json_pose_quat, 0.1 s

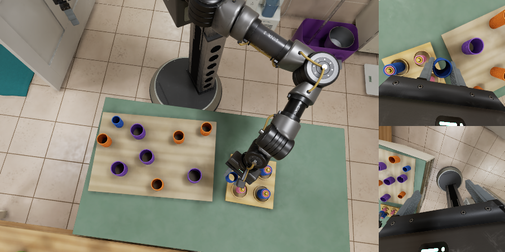R 453 60 428, 0 0 -100, 0 -100 0, 110. L 160 751 139, 36 15 -92, 40 -91 0, 37. Camera 363 748 1101, -14 -25 -96, -91 41 3
{"right": {"position": [0.453, 0.060, 0.428], "rotation": [0.000, 1.000, 0.000, 0.000], "gripper": 0.110}, "left": {"position": [0.160, 0.751, 0.139], "rotation": [0.039, -0.959, -0.203, -0.194], "gripper": 0.037}}

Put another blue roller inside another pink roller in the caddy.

{"right": {"position": [0.453, 0.059, 0.428]}, "left": {"position": [0.143, 0.783, 0.139], "rotation": [0.056, -0.938, -0.286, -0.190], "gripper": 0.028}}
